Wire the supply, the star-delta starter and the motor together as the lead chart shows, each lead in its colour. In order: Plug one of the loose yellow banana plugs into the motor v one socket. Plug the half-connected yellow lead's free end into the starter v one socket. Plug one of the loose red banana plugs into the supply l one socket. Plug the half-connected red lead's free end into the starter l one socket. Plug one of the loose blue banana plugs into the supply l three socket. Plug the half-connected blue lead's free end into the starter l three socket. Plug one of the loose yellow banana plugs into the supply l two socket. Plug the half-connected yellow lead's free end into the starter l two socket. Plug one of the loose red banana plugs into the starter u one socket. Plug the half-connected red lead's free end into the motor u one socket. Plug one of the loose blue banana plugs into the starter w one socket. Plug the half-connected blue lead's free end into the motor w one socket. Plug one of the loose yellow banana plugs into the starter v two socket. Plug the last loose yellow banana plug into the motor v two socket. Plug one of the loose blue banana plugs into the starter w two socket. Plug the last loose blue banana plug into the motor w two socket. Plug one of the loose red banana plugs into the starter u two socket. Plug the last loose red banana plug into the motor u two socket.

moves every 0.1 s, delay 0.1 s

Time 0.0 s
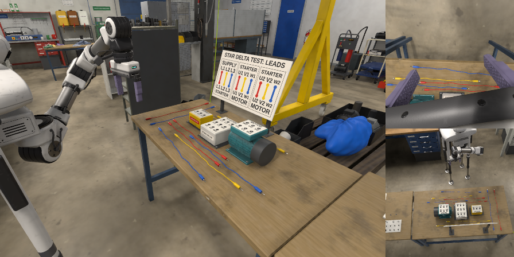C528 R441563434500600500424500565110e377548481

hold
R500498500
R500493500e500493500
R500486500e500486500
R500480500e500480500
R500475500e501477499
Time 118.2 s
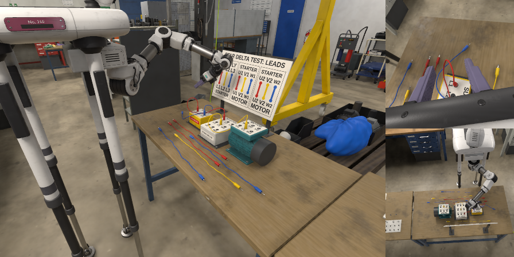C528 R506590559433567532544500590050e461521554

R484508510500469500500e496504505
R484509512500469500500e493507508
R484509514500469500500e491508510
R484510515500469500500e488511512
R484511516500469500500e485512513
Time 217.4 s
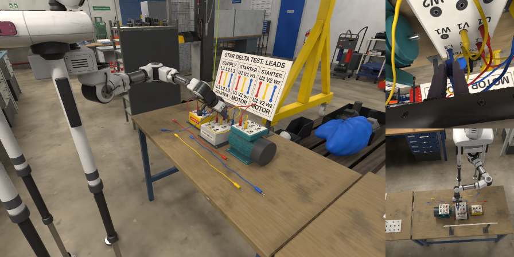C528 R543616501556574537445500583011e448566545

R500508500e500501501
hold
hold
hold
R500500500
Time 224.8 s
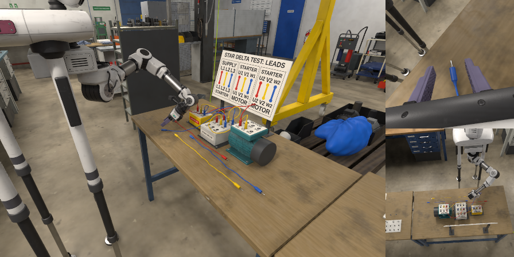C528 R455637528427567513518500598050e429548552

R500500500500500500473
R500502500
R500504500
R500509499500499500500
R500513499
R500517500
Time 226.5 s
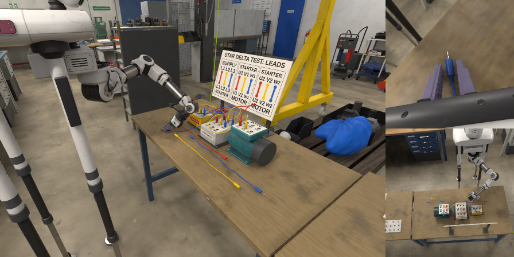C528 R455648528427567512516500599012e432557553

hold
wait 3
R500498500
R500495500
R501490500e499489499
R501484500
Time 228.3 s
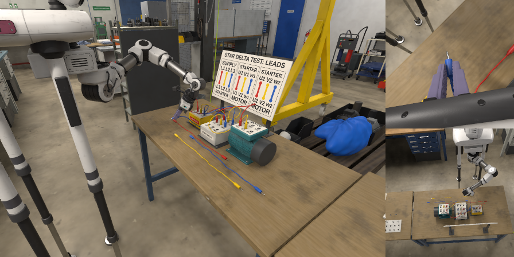C528 R479618508451586511500488599011e436536545

R548465466506492480500e517498490
R547463465506491480500e518494487
R547464465505491480500e521500487
R548465465506491479500e523495482
R548466465506491479500e525495479
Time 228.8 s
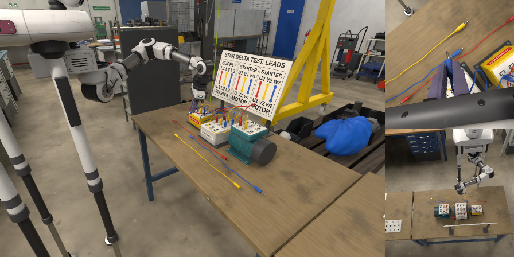C528 R504600491481597515479482596011e446534538

R549465466507491478500e527495476
R550466466506491478500
R551469465507490477500e529497470
R551473463507490476500e530496465
R550478461507490475500e529496461
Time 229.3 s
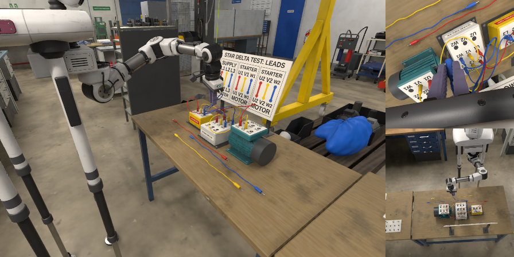C528 R528583473515596525456483588011e461531523

R551486461507490475500e531504459
R551495463507490477500
R549507470507492480500
R545515479506493483500
R537522491504495487500
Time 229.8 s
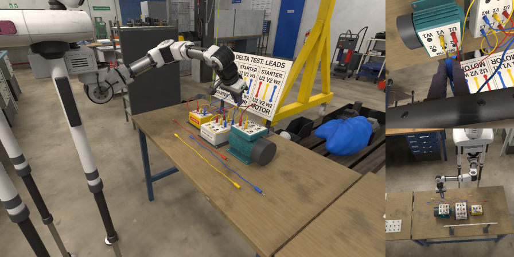C528 R553580455544580541438494578011e475535502

R530526500503497491500
R521530507e507514495
R514530508
R508528507
R504525504
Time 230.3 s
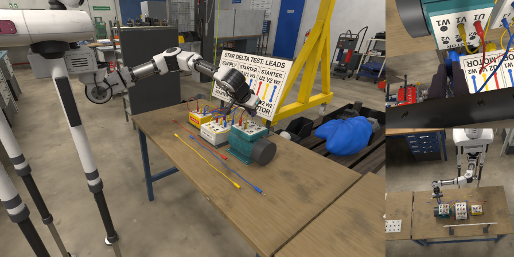C528 R565593455550574545434499575011e479543499

R501521502
R500515501
R499510501
R499506501
R499503500
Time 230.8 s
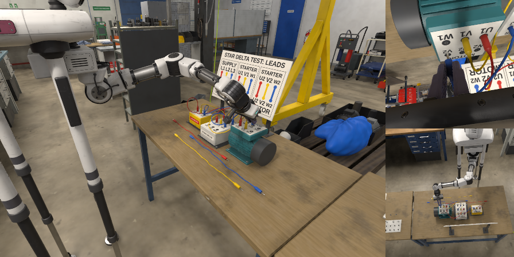C528 R566601456550574545434499575011e480547499

hold
hold
hold
R500500501
R501502501
R501503502500500499500
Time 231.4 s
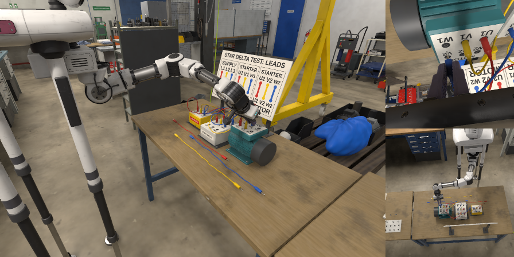C528 R566602456550574545434499575011e480547500

R501504501e500499500
R500504501e500499500
R500504500e500499499
R500505500
R500505500
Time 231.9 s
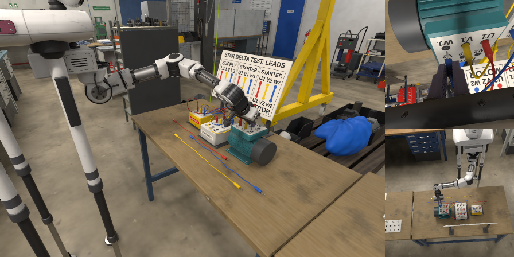C528 R566604457551574545434499575011e480547500

R500506500
R500506500
R501507500
R500508500
R500508501
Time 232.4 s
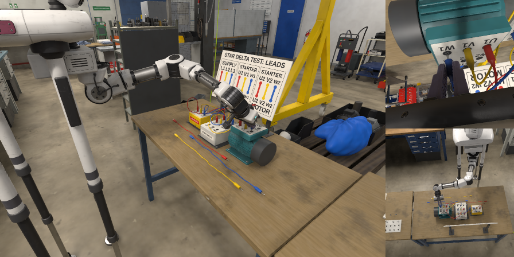C528 R566606456550574545434499575011e480549499

R500508501
R501509501
R501508501
R501510501
R501511501
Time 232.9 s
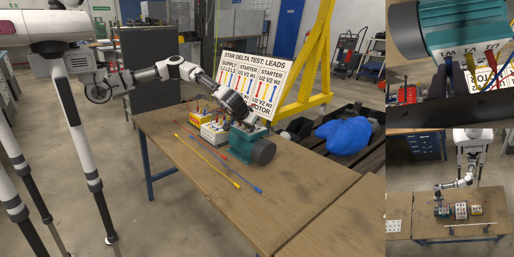C528 R566609456551573545434499575011e481550499

R501512501
R501511501
hold
R501510501
R501509501
R501506501
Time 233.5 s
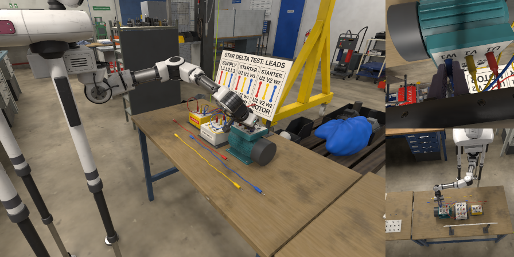C528 R566609456551573546434499575011e481551499

R500504501
R500501501
R500499501
R500498500
hold
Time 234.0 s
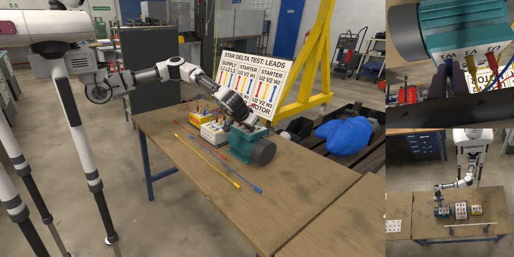C528 R566609456550574545434499575011e481551500

hold
R499499500
hold
hold
R500499500500500500514
R500499500500500500510e500495498
Re500495498
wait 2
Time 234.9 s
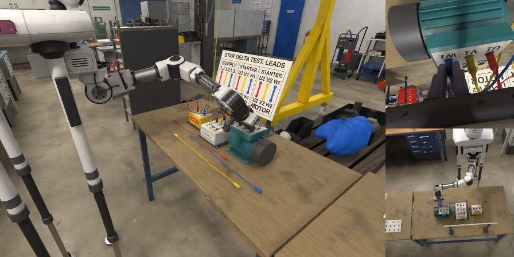C528 R566609456551574545434499575021e481550500

hold
R499500500
R498497499
R497493498
R495487495
R491480492
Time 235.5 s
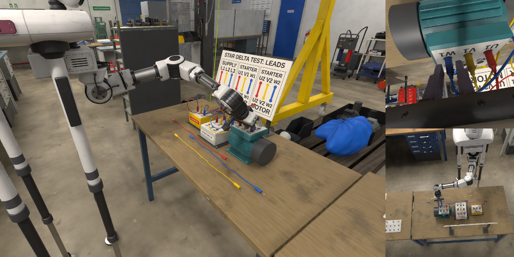C528 R565607456551574545434499575021e480548500

R487472489
R483466487e496480497
R480462483500500501500e495477495
R477463483501502503500e495478495
R477469487501504506500e494482499
